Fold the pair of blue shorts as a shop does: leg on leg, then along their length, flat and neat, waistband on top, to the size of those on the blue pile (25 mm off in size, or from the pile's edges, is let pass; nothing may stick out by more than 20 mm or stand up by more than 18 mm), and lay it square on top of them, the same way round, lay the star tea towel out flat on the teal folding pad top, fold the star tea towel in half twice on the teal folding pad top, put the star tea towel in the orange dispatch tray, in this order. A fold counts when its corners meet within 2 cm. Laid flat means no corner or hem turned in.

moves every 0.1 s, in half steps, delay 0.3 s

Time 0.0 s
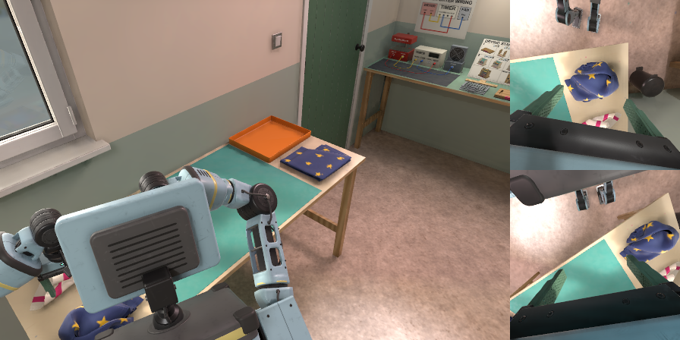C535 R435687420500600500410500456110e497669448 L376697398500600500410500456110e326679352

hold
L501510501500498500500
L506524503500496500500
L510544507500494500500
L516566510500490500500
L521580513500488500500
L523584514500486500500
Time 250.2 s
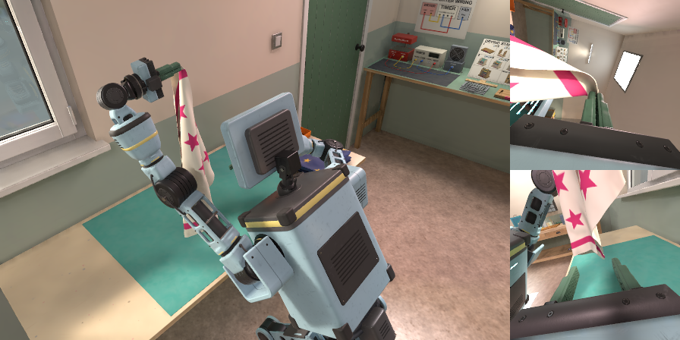C535 R475714550432517429428500569060e585725602 L441586509574486565489401491002e437660456

hold
hold
hold
hold
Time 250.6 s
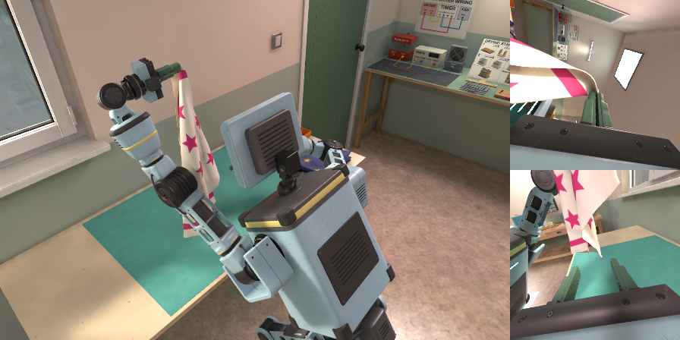C535 R475714549433517428427500568055e585725602 L442586508575486564489401491002e438659456

hold
hold
hold
hold
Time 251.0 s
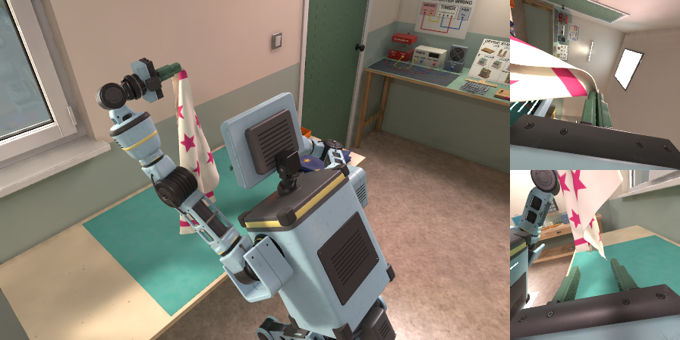C535 R475714550433517428427500568055e585725602 L442586508575486564489401491002e438659456

hold
hold
hold
hold
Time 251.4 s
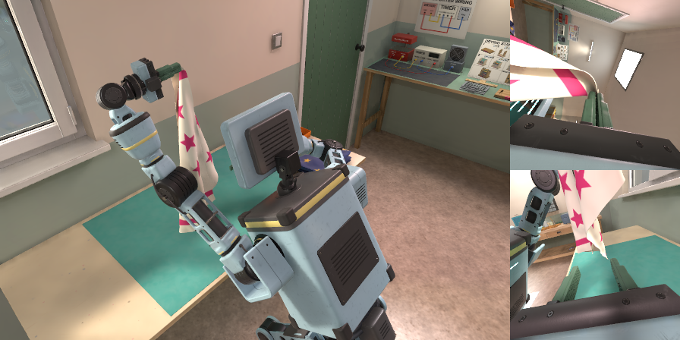C535 R475714550433517428427500568055e585725602 L442586509575486564489401491002e438659456

hold
hold
hold
hold
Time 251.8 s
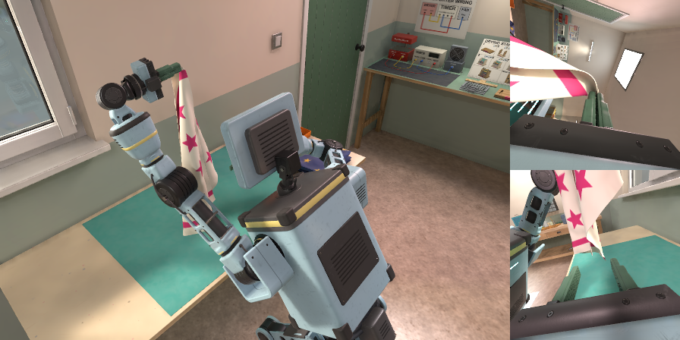C535 R475714550433517428427500568055e585725602 L442586509575486564489401491002e438659456

hold
hold
hold
hold
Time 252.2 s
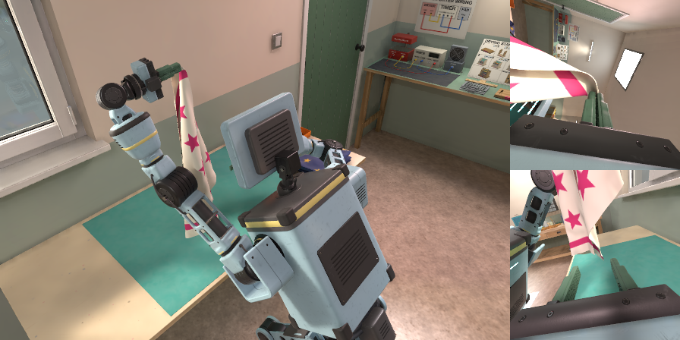C535 R475714550433517428427500568055e585725602 L442586508575486564489401491002e438659456

hold
hold
hold
hold
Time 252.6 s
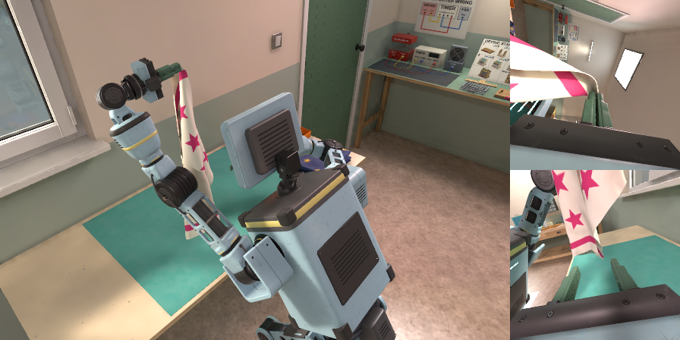C535 R475714550433517428427500568055e585725602 L442586508575486564489401491002e438659456

hold
hold
hold
R491502494500496500503
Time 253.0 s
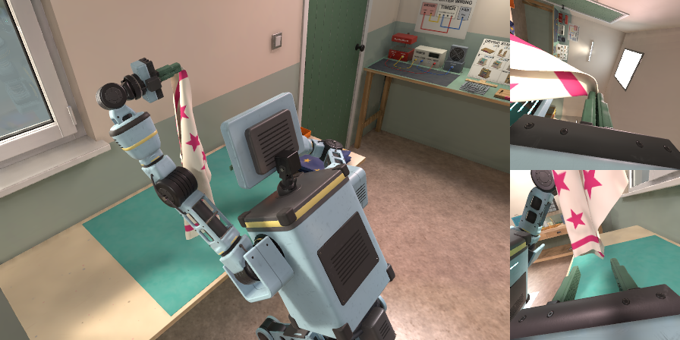C535 R475714550433517428427500568055e585725602 L442586508575486564489401491002e438659456

R480506489500492500497e470502502
R463512481499484501500
R449518472499478501500
R442520471499476501500
R442518474499476501496
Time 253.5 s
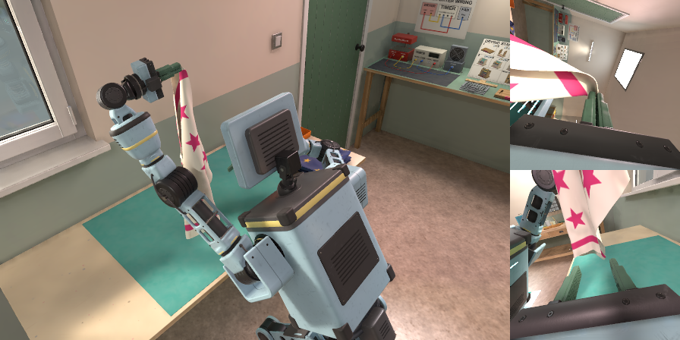C535 R472715548436517425424500565052e582725602 L442586508575486564489401491002e438659456

R442516474499476501500
R442514471499478501500
R449518464499482501500e425506477
R460520458499488501496
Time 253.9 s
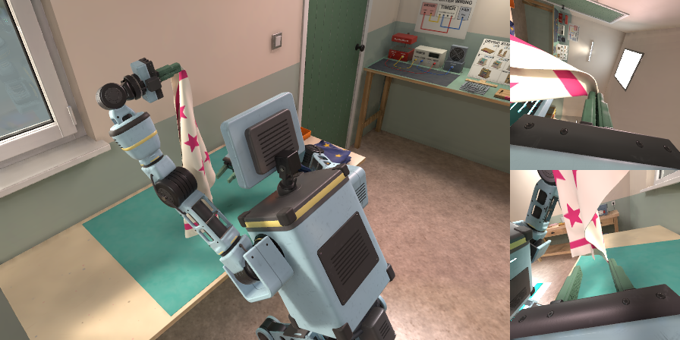C535 R460719542450515415414500550048e563730600 L442586509575486564489401491002e438659456

R473516462
R486512472
R494508486
hold
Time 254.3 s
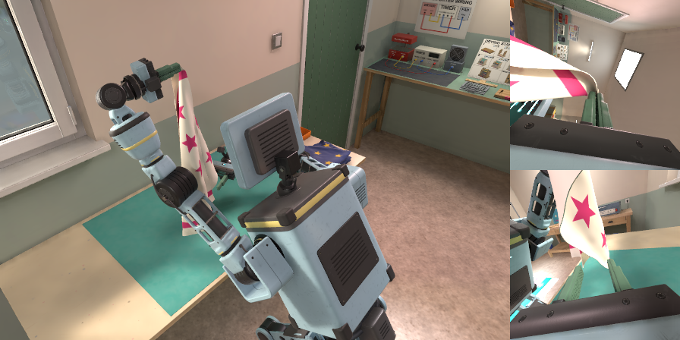C535 R450723534461514409408499539044e547732595 L441586508575486564489401491002e438659456

hold
hold
hold
hold
hold
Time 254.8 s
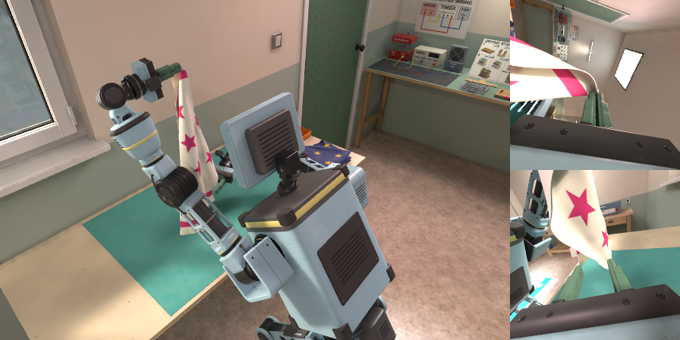C535 R449724531461514409408499540044e544734594 L442586509575486564489401491002e438659456

hold
hold
hold
hold
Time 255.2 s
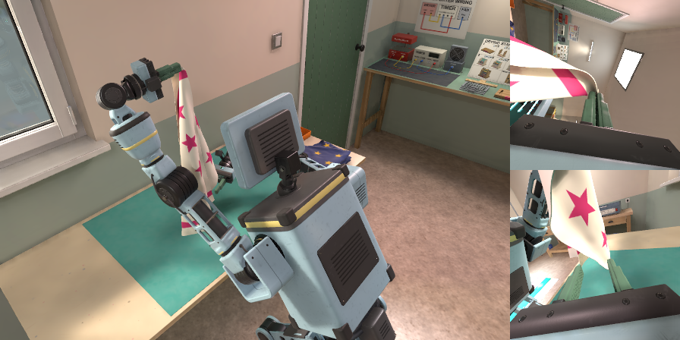C535 R449724531460514409408499540044e545733594 L442586509575486564489401491002e438659456

hold
hold
hold
hold
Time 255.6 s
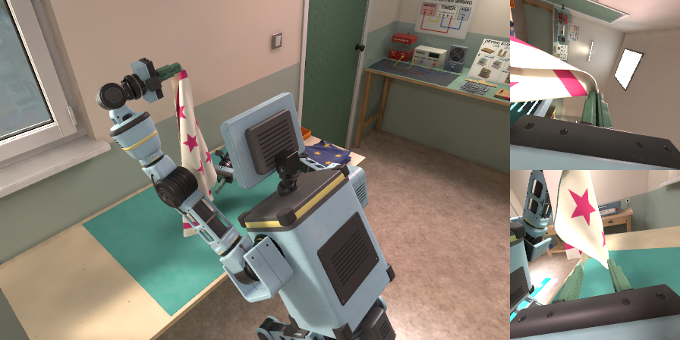C535 R449724531460514409408499540044e545733594 L442586509575486564489401491002e438659456

hold
hold
hold
hold
